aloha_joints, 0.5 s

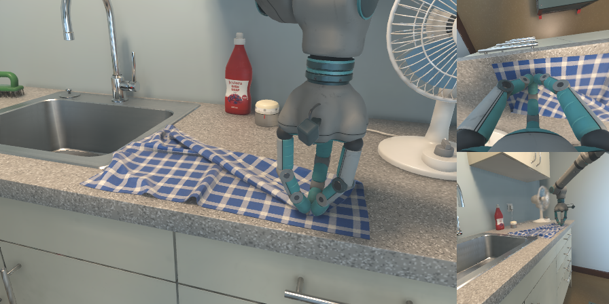R joints 26 12 22 86 0 61 -79, 489 -308 933, 0 0 -100, 60 80 0, 1, tips 0 -9 181, 10 6 182, -9 6 182. Camera 11 -316 1202, 88 26 -39, 29 -96 1
[0.459, 0.212, 0.377, 1.499, 0.001, 1.057, -1.382, 0.01, 0.000, -0.009, 0.181, 0.010, 0.006, 0.182, -0.009, 0.006, 0.182]

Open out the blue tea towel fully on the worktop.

[0.456, 0.217, 0.369, 1.485, 0.000, 1.077, -1.380, 0.04, 0.000, 0.010, 0.171, -0.013, -0.008, 0.167, 0.011, -0.007, 0.167]
